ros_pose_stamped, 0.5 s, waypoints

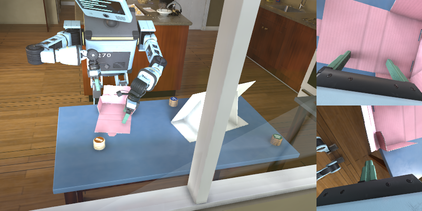R 407 -111 67, 27 11 -96, 95 -21 25, 0. L 647 20 16, -7 -34 -94, -98 20 0, 104. Base. Camera 1890 -167 882, -81 25 -53, 24 97 8
right_pose: {position: {x: 0.4067, y: -0.1114, z: 0.0668}, orientation: {x: 0.763, y: 0.628, z: 0.143, w: 0.045}}
right_gripper: {position: 0.0000}
left_pose: {position: {x: 0.6466, y: 0.0199, z: 0.0163}, orientation: {x: 0.621, y: -0.764, z: 0.110, w: 0.136}}
left_gripper: {position: 0.1040}
base: {forward: 0.0000, left: 0.0000, turn_left: 0.000}

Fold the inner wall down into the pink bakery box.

right_pose: {position: {x: 0.4080, y: -0.0554, z: 0.0744}, orientation: {x: 0.759, y: 0.622, z: 0.140, w: 0.132}}
left_pose: {position: {x: 0.6463, y: 0.0181, z: 0.0083}, orientation: {x: 0.622, y: -0.763, z: 0.111, w: 0.136}}
left_gripper: {position: 0.1041}
base: {forward: 0.0001, left: 0.0000, turn_left: 0.000}
